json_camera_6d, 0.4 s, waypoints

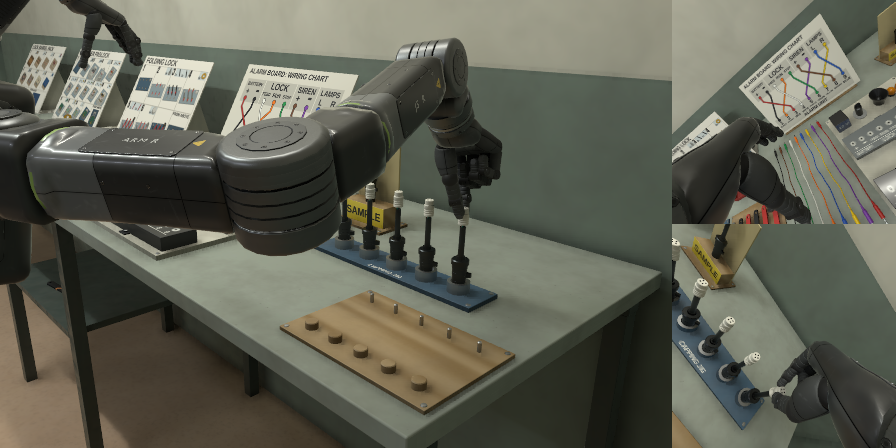R 179 -25 874, 13 96 25, 51 -28 81, 1, tips 15 35 124, 16 57 126, 7 45 63, -10 43 56, -22 42 51. L -466 -338 1280, 0 95 32, -74 22 -64, 96, tips 15 12 123, 21 -106 124, 4 -106 125, -13 -107 122, -28 -104 102. Base. Camera 1197, 0 -95 -32
{"right": {"position": [0.179, -0.025, 0.874], "rotation": [-0.849, -0.023, 0.527, 0.512, -0.276, 0.813], "gripper": 0.001, "thumb": [0.015, 0.035, 0.124], "index": [0.016, 0.057, 0.126], "middle": [0.007, 0.045, 0.063], "ring": [-0.010, 0.043, 0.056], "little": [-0.022, 0.042, 0.051]}, "left": {"position": [-0.466, -0.338, 1.280], "rotation": [0.678, 0.238, -0.696, -0.735, 0.217, -0.642], "gripper": 0.096, "thumb": [0.015, 0.012, 0.123], "index": [0.021, -0.106, 0.124], "middle": [0.004, -0.106, 0.125], "ring": [-0.013, -0.107, 0.122], "little": [-0.028, -0.104, 0.102]}, "base": [0.000, 0.000, 0.000]}

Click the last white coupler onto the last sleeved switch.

{"right": {"position": [0.179, -0.027, 0.873], "rotation": [-0.850, -0.023, 0.527, 0.512, -0.276, 0.813], "gripper": 0.000, "thumb": [0.017, 0.047, 0.120], "index": [0.018, 0.044, 0.121], "middle": [0.007, 0.045, 0.063], "ring": [-0.011, 0.042, 0.056], "little": [-0.022, 0.042, 0.051]}, "left": {"position": [-0.467, -0.338, 1.280], "rotation": [0.678, 0.237, -0.696, -0.735, 0.217, -0.642], "gripper": 0.096, "thumb": [0.015, 0.012, 0.123], "index": [0.021, -0.106, 0.124], "middle": [0.004, -0.106, 0.125], "ring": [-0.013, -0.107, 0.122], "little": [-0.028, -0.104, 0.102]}, "base": [0.000, 0.000, 0.000]}
